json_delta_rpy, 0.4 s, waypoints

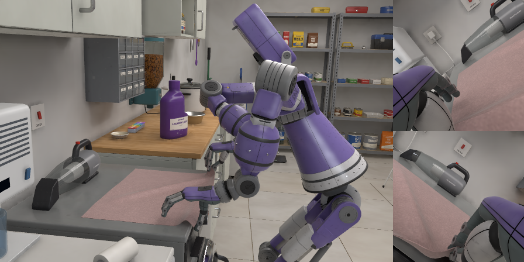R 350 62 38, 42 5 -91, 90 10 42, 0, tips 14 41 124, 21 48 125, 3 47 125, -13 47 122. L 378 488 13, 45 3 -89, -89 -6 -45, 89, tips 15 5 124, 22 -99 126, 4 -99 125, -12 -99 121. Camera 176 1543 502, 15 -97 -21, -99 -16 2

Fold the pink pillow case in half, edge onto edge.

{"right": {"thumb": {"thumb_x": 6.8, "thumb_y": 40.5, "thumb_z": -25.1}, "index": {"index_x": -3.7, "index_y": -25.3, "index_z": -14.1}, "middle": {"middle_x": 2.9, "middle_y": -12.6, "middle_z": -7.9}, "ring": {"ring_x": 0.0, "ring_y": -0.1, "ring_z": 0.0}}, "left": {"position": {"x": 0.7, "y": 0.4, "z": 8.9}, "thumb": {"thumb_x": -0.1, "thumb_y": 0.0, "thumb_z": 0.0}, "index": {"index_x": -0.1, "index_y": 0.1, "index_z": 0.0}, "middle": {"middle_x": -0.2, "middle_y": 0.9, "middle_z": 0.9}, "ring": {"ring_x": 0.1, "ring_y": 0.4, "ring_z": -0.3}}}
